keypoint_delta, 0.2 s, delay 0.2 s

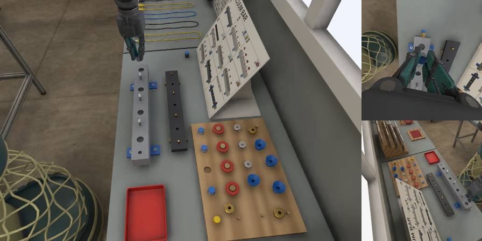R -172 526 714, 0 100 0, 100 0 -7, 15. Camera 668, -2 80 60, 100 3 0

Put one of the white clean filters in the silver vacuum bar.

R501506500515499499484499501
